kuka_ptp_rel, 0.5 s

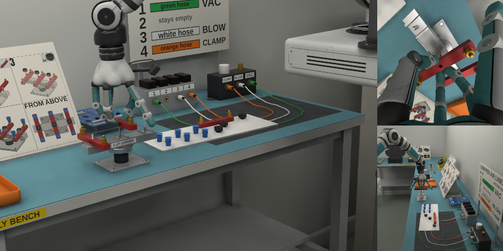R joints -46 50 82 0 49 -38, 486 447 997, -1 -2 -100, 9 100 -2, 15, tips 0 -18 146, 100 -33 140, 8 12 145, -8 12 145, -97 -31 142. Torso joints 833. Camera -722 1301 1399, 71 -64 -28, -67 -74 -3

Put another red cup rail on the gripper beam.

PTP_REL {A1 -0.14, A2 1.79, A3 -0.60, A4 -0.46, A5 -1.02, A6 0.50}
GRIP(0.3)
SET_thumb({thumb_x 0.0, thumb_y 1.0, thumb_z -1.1})
